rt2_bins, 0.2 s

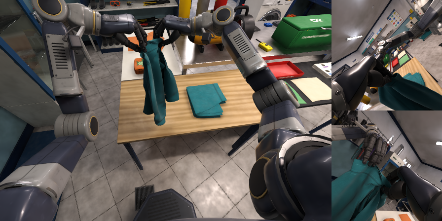R 625 -117 1330, 27 59 -76, 32 69 65, 0, tips 20 42 123, 24 59 127, 4 55 125, -13 50 122, -28 51 109. L 547 -47 1357, 15 -49 -86, 4 87 -49, 0, tips 15 -40 126, 22 -52 126, 3 -50 126, -13 -48 122, -28 -49 109. Base. Camera 93 -32 1602, 59 -12 -80, -22 -98 -1

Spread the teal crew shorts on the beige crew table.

0 126 131 123 128 128 134 255 128 128 128 128 128 128 128 128 128 128 128 128 128 128 128 129 131 130 122 145 122 255 128 128 128 128 128 128 128 128 128 128 128 128 128 128 128 128 128 128
